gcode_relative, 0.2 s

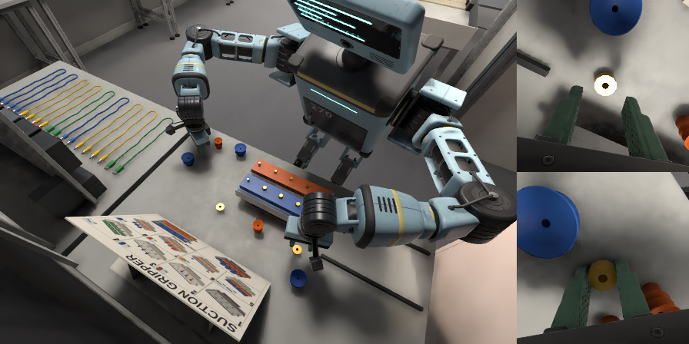R 485 -326 16, 0 -1 -100, -30 -95 1, 26. L 548 183 69, -1 0 -100, 47 -88 0, 41. Base. Camera 807 221 729, -45 -36 -82, -66 75 3

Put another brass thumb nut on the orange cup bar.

T1 G91 G1 X0.0 Y0.0 Z0.0 A0.0 B0.0 C0.0 S16.9
T2 G91 G1 X0.6 Y0.0 Z0.3
